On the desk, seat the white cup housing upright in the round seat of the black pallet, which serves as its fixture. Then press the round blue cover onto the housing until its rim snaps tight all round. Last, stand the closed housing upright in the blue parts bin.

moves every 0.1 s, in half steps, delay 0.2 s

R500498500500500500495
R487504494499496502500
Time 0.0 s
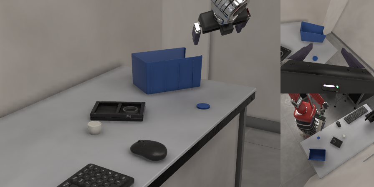C520 R559580599503552586596476511128

R470514488496492503487
R448524479494486504500
R431532473494482504484
R418536467493478505500
R411540464491476505492
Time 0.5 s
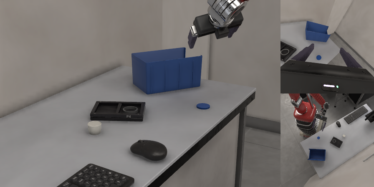C520 R551584596496554584596478518111

R407540462491476505500
R407540462491476505491
R407538462488476506500
R407538462488476506491
R405538461489476504500
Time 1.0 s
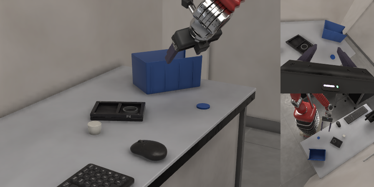C520 R529594587479559578591483538090

R405540461490476502492
R407538462490476502500
R407540462489476504493
R407540462488476501500
R406540464488476501496
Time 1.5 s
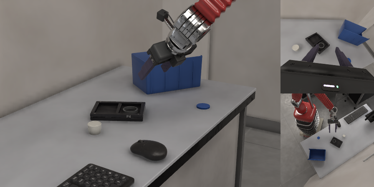C520 R503606576462565565581490558066

R406542464488476501500
R407544462490476502500
R411546464491476500500
R416548466489476499500
R425548471490476497500
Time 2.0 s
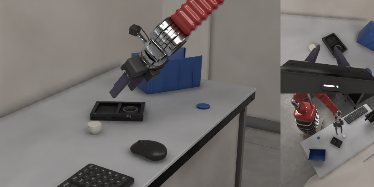C520 R480618566451571551568495573062

R439548475490478497500
R453542482492480498500
R469534490494484499500
R483522494496488500500
R493512497
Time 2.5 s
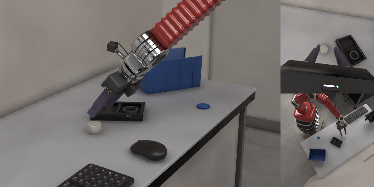C520 R466630561445575537554498584062

R498506499
R500504500
hold
hold
hold
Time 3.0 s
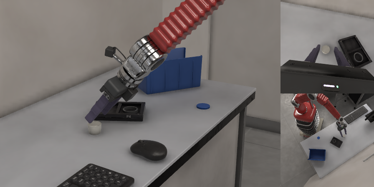C520 R465632560444576534552500585062

hold
hold
R502496501
hold
R500496500
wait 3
R494504499
R487510498498500499496
R485518499
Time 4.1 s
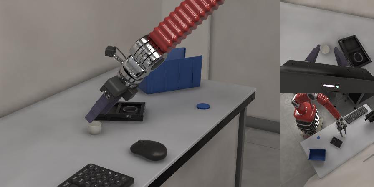C520 R465631560444576534552500585062

R486522502500500500491
R490524502
R495520502500500500495
R497512501
R497508501
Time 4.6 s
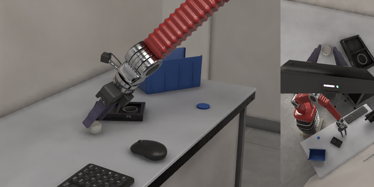C520 R461637560445576534552500585050

R498502499
R500500500
hold
R500498500500500500460
R500498500500500500460
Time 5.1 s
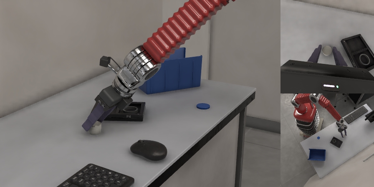C520 R461639561445576534552500585050

R500498500500500500460
hold
R500496500500500500460
R500496500500500500460
hold
hold
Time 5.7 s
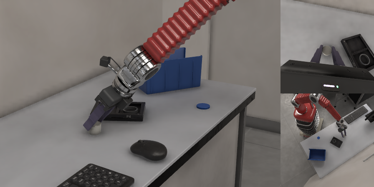C520 R461639561445576534552500585038

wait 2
R502486501500502500500
R505470504500504500500
R512452517500506500500
R523444531500508500500
R534442550500510500500
R545448564500510500500
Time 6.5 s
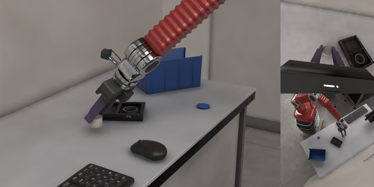C520 R463631564446576536555500583038

R552458576500510500500
R557468581500510500500
R559482584501512498500
R558492581501510498500
R551502573501510498500
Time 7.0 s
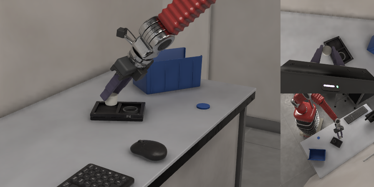C520 R476622583449576540562500578038

R543508563500510500500
R530514543500508500500
R521514530502506501500
R511512514
R505508507500502500500
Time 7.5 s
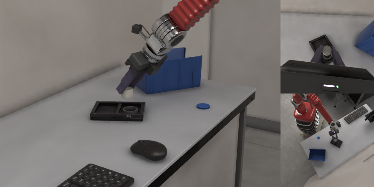C520 R486624597452576544568500574038

R502504501
hold
hold
R502510496
R504522495
R505532494
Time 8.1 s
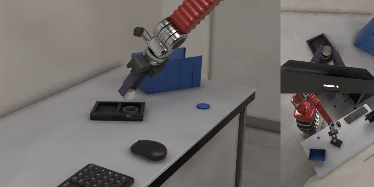C520 R487626598452576544568500573038

R505532494
R504530495
R504524497
R501518498
R500514500
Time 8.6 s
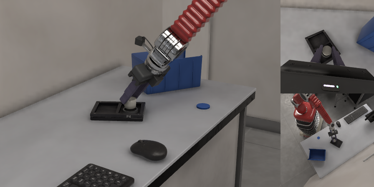C520 R488634597452576544568500573038

R500508500
R500504500
hold
R500506500
hold
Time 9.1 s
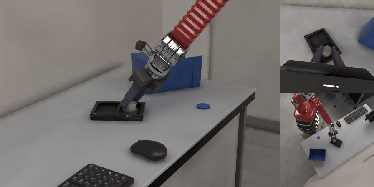C520 R488636597452576544568500573038

hold
R500506500500500500522
hold
hold
hold
hold
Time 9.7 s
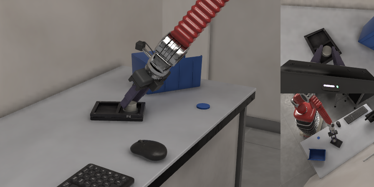C520 R488636596452576545568500573042

R500496500
hold
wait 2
R501486498501492498500
R503472499499482497500
R511456501499472497500
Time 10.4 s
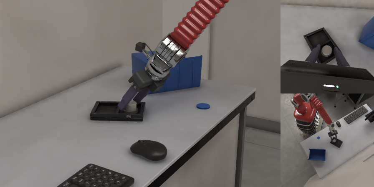C520 R488637597452576544568500573060

R524450505499468497503
R548448507500466496500
R571454514500466496500
R591466517501468494500
R604482519501470494504
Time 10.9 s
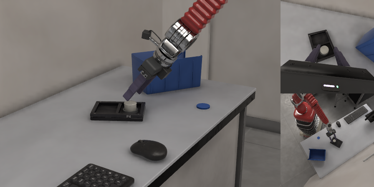C520 R494626598445577531547498588060

R610496520499472493500
R614506522498474495500
R614514522497476496500
R611520523498478499500
R608526521498478499500
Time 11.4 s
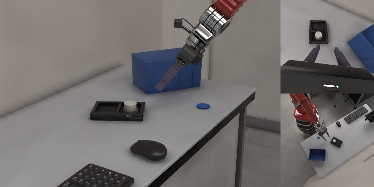C520 R521623603442580517523496597064

R601530520498480499500
R590536517497482501500
R574538513496482505500
R553536510496484505500
R534530508498488504500
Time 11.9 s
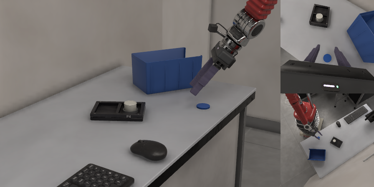C520 R546630609439579505505498600064

R517522502499492502500
R507514499499496502500
R502506501
R500502500500500500500
hold
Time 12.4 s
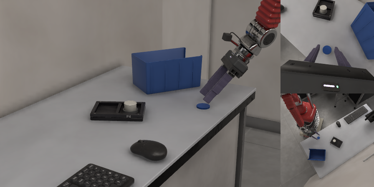C520 R552637610437577498497500600064

hold
hold
R497508501
R492518503500500500494
R488524503
R488522501500500500490
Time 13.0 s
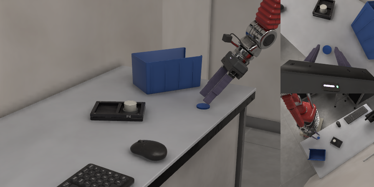C520 R552638610437577498497500600064

R493516501
R496508500
hold
hold
hold
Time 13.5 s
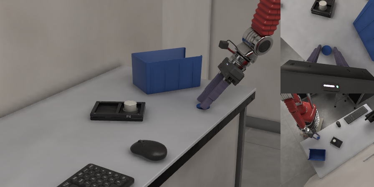C520 R550643610437578498497500600054

R500498500500500500460
R500498500500500500460
R500498500500500500460
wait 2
R501498498500500500460
R501498498500500500490
R500498500500500500490
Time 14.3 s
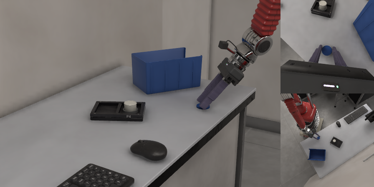C520 R550643610437577498497500600046

R500498500500500500490
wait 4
R498484499
R492468498500498500500
R480450495
R464440492500496500500
R444434487
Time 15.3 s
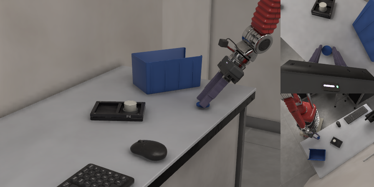C520 R549639610437577497496500600045

R426436482500496500500
R413446478
R404456478499496502500
R399466476
R396472476501498503500
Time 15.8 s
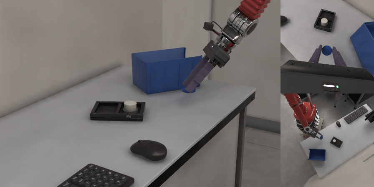C520 R532625606437578496494500600045

R395480474502498501500
R396486476500496500500
R397492475499496502500
R400496476
R410502479501498503500
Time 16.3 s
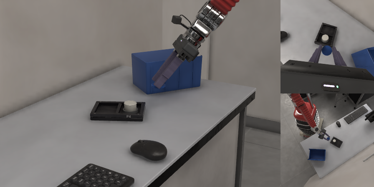C520 R508620600438578494491500600045

R424508483
R443512488499498502500
R462514491499498502500
R480512495
R490508497
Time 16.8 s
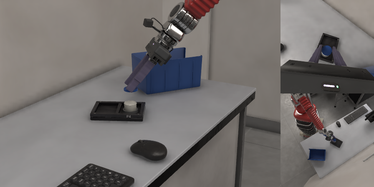C520 R487622595437577493489500599045

hold
R500500500
hold
hold
R507508499
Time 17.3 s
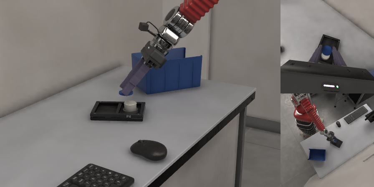C520 R484624594437577493488500599045

R513518500501500498500
R515526501
R513526502
R511526501
R507522499
R504518500
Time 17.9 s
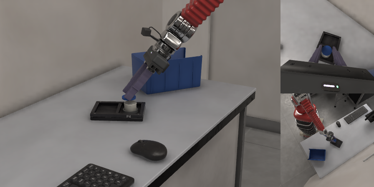C520 R487630595437577493488500599045

R500514500
R500512500
R501516498
R503520499
R503524499
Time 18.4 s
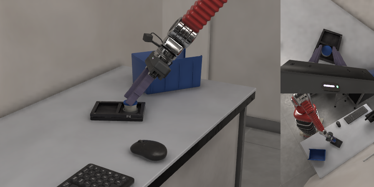C520 R488633594437577493488500599045

hold
R503526499
hold
hold
R503518499
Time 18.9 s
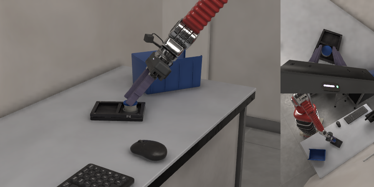C520 R488633594436576492488500599045

R503510499
R501496498
R500480500
R500458500
R501442503
R503438504
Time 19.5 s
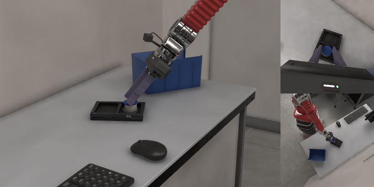C520 R488632594437577493488500599045

R501442503
R501456503
R501470503
R502484501
hold
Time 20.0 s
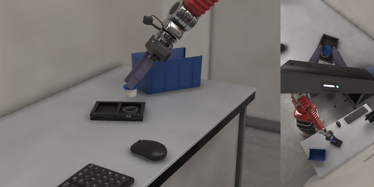C520 R488618595437578493488500599045

hold
hold
R498480513500498500500
R497462530500496500500
R501444549500496500500
R510440562500496500500
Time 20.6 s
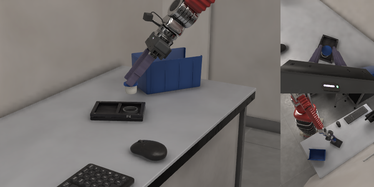C520 R488615597437578492488500599045

R523438576500496500500
R534444585500494500500
R543452590500494500500
R549458592500494500500
R553466592500494500500
